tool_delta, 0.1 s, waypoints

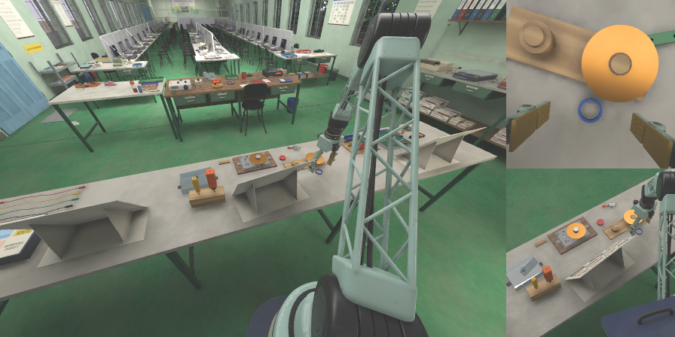R 452 760 840, 0 100 0, 89 0 45, 144. Camera 810, 0 68 73, 100 0 0

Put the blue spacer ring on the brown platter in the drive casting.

R500500505500500500460
